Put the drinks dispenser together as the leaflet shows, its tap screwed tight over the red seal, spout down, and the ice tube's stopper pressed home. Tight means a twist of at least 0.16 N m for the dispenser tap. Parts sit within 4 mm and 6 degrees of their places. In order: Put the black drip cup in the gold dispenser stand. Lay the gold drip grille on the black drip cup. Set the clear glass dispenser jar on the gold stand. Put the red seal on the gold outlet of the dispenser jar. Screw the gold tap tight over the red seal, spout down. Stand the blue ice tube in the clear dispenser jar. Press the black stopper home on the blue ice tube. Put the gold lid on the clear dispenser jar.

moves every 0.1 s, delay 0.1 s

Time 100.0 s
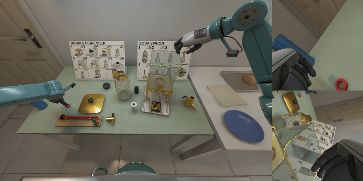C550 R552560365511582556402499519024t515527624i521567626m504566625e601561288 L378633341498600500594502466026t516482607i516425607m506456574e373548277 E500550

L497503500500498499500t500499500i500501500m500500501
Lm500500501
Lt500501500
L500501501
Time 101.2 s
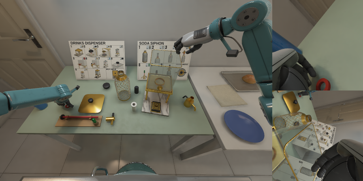C550 R552560365511582556402499519024t515527624i521567626m504566625e601561288 L378649346500600499596500473024t516481606i516426607m506456575e381557284 E500550

L500505500501500500500e503500502
hold
hold
hold
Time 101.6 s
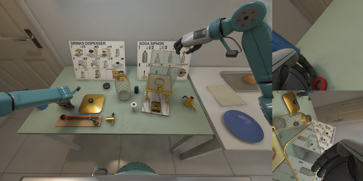C550 R552561366510582556402499519024t515527624i521567626m504566625e601561288 L378651347500600500596500473024t516481606i516426607m506456575e382558285 E500550

hold
L499501500
hold
L500501500
L501501500t500498500i500503500
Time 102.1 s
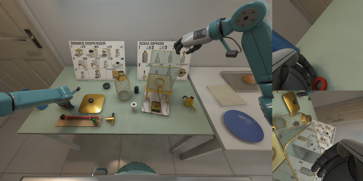C550 R552561366511582556402499519024t515527624i521567626m504566625e601561288 L377651346500600500596500473024t516481606i516426607m506456575e382558285 E500550

Lt501496500i501505500
hold
Li500505500
Lt500497500i500505500
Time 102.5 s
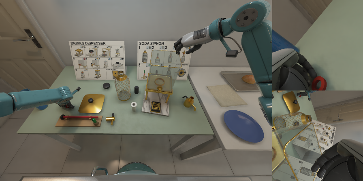C550 R552561366511582556402499519024t515527624i521567626m504566625e601561288 L378652346500600500596500473019t517478606i517430607m506456575e382558285 E500550

Li500505500
Lt500497500i500505500
Lt500501500i500501500m500500499
L500501500t500498499i500502498m500500497
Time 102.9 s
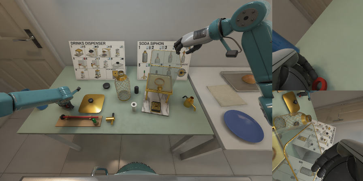C550 R552561366511582556402499519024t515527624i521567626m504566625e601561288 L378651346500600500596500473014t517475607i517435608m506456575e382558285 E500550

Lt500497499i500503498
Lm500500497
L500501500t501497499i501505499m500500497
Lt500497499m500500497
Lm500500497
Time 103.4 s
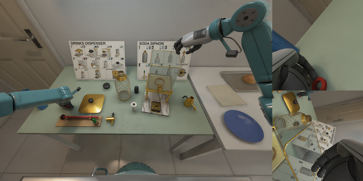C550 R552561366511582556402499519024t515527624i521567626m504566625e601561288 L378652347500600500596500473013t517474606i517434608m506456571e382558285 E500550

hold
Lm500500497
hold
Lm500500497
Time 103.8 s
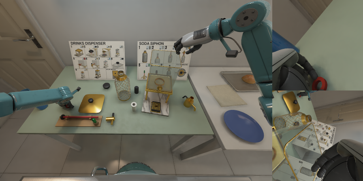C550 R552561366510582556402499519024t515527624i521567626m504566625e601561288 L378651347500600500596500473013t518474607i518434608m506456567e382558285 E500550

hold
L500500500m500499498
L500499500
L499498500
L500495501
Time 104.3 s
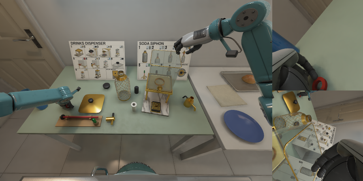C550 R552561366511582556402499519024t515527624i521567626m504566625e601561288 L378651346500600500596500473013t517474607i518434608m506455564e382558285 E500550

L500492501
L500488500
L500484500
L500480500
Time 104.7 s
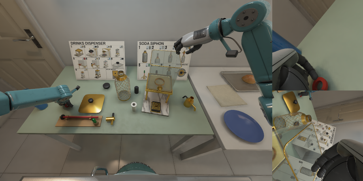C550 R552561366511582556402499519024t515527624i521567626m504566625e601561288 L378648346500600500596500472014t517474607i518434608m506455564e381557284 E500550

L500480499
L500483499
L500488499
L500494500
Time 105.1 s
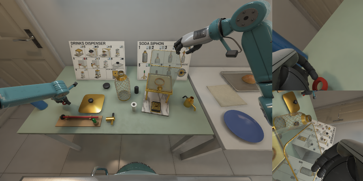C550 R552561366510582556402499519024t515527624i521567626m504566625e601561288 L378640346500600500596500473014t517474607i518434608m506455564e378553282 E500550

L500498500
hold
hold
L507493500501506503500
L514486499502512505500
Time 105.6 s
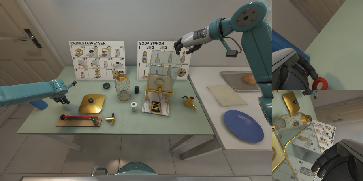C550 R552561366511582556402499519024t515527624i521567626m504566625e601561288 L378638346500600500596500472014t517474607i518434608m506455564e377552282 E500550

L521480498504516507500e494489495
L525477497504520508500e494488495
L527476498504522509500
L527476498504522509500
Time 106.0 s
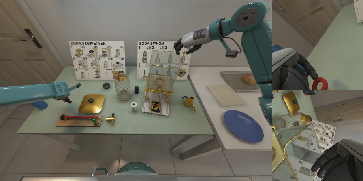C550 R552561366510582556402499519024t515527624i521567626m504566625e601561288 L386630346491599506587511451013t517474607i518434608m506455564e375548280 E500550

L528477498505521509500
L528479497505521509500
L528481497504522509500
L529482497504522509500e499494500
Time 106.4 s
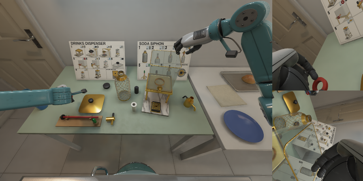C550 R552561366510582556402499519024t515527624i521567626m504566625e601561288 L397620345481596518564526428013t517474607i518434608m506455564e372545278 E500550

L530485497504522509500e501494502
L531488497504522509500e502497503
L532490497505521509500
L532492497505521509500
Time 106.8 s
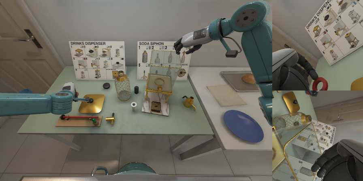C550 R552561366510582556402499519024t515527624i521567626m504566625e601561288 L410613344476592531533538414013t517474607i518434608m506455564e372543278 E500550

L533494497504522509500e502506502
L534496497504522509500e503508502
L535498497505522509500e505506505
L536500498505522509500e506507506
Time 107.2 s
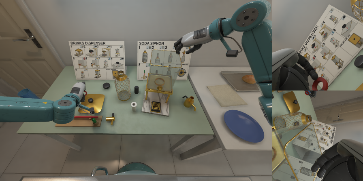C550 R552561366511582556402499519024t515527624i521567626m504566625e601561288 L424610343476586545499546411013t517474607i518434608m506455564e374545279 E500550

L538502497506521509500e507512507
L540501497507521509500e511512511
L545501497508520510500e517510518
L549500497510519510500e523510522
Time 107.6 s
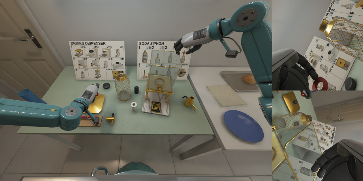C550 R552561366511582556402499519024t515527624i521567626m504566625e601561288 L441610342481578560465552422013t517474607i518434608m506455564e378549283 E500550

L552501496512518510500e527517520
L553503495513516509500e530525518
L554503495514513508500e535526518
L554502494515512507500e540523519
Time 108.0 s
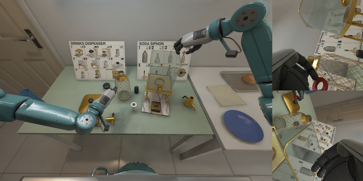C550 R552561366511582556402499519024t515527624i521567626m504566625e601561288 L463610341488564576439556444013t517474607i518434608m506455564e389557292 E500550

L555502494516511507500e544520517
L555503494516511507500e545519515
L554501495516510507500e545516512
L553502495516510507500e544513508
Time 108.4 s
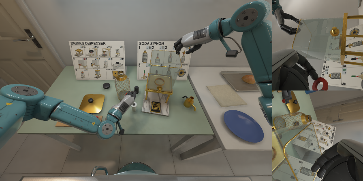C550 R552561366511582556402499519024t515527624i521567626m504566625e601561288 L487610339496543590426559469013t517474607i518434608m506455564e408566299 E500550

L552501495516511506500e542511504
L552501495515511506500e535517498
L550502497515510507500e527524491
L547502500514509507500e523525487
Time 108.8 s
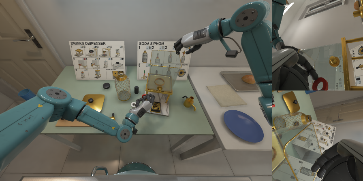C550 R552561366511582556402499519024t515527624i521567626m504566625e601561288 L510610337507521598417556495013t517474607i518434608m506455564e426573301 E500550

L537501509511508505500e518519489
L526502518507506503500e516509494
L515502521
L507501517
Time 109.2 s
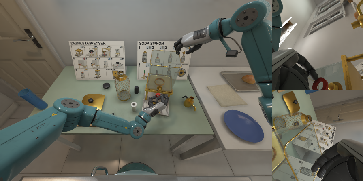C550 R552561366511582556402499519024t515527624i521567626m504566625e601561288 L527610340517504598414549513013t517474607i518434608m506455564e435581296 E500550

L501500510
hold
hold
hold
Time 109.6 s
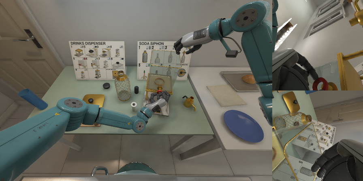C550 R552561366511582556402499519024t515527624i521567626m504566625e601561288 L529610345518504598414549514013t517474607i518434608m506455564e437580296 E500550

hold
L501501502498501501500
L503501504495502501500
L503501505496502501500
L502501505
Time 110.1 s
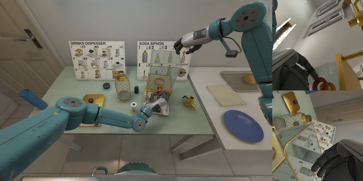C550 R552561366511582556402499519024t515527624i521567626m504566625e601561288 L530610345519508598413548513013t517474607i518434608m506455564e437579297 E500550

L502501505
L502500505
L501500506
L500500500
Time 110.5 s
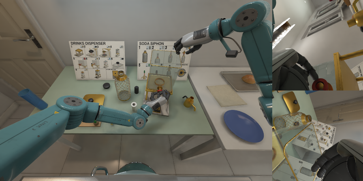C550 R552561366511582556402499519024t515527624i521567626m504566625e601561288 L530611347520509598413548513013t517474607i518435608m506455564e437579297 E500550

hold
hold
hold
hold
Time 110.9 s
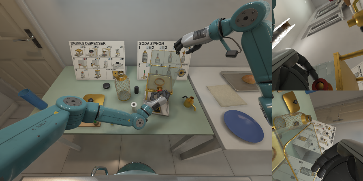C550 R552561366511582556402499519024t515527624i521567626m504566625e601561288 L530611347520509598413548513013t517474607i518435608m506455564e437579297 E500550

hold
L501500500499500500500
L501499501496498501500
L502499503494497501500
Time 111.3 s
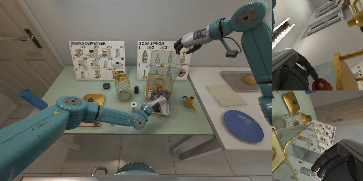C550 R552561366511582556402499519024t515527624i521567626m504566625e601561288 L530611347520511598413548512013t517474607i518435608m506455564e437579297 E500550

L502499505495497501500
L502500507
L503500508
L503501507
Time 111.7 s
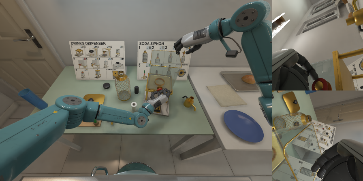C550 R552561366511582556402499519024t515527624i521567626m504566625e601561288 L531611349516516597412547506014t517474607i518435608m506455564e437578298 E500550

L502501505
L502501504
L503501505
L502500505
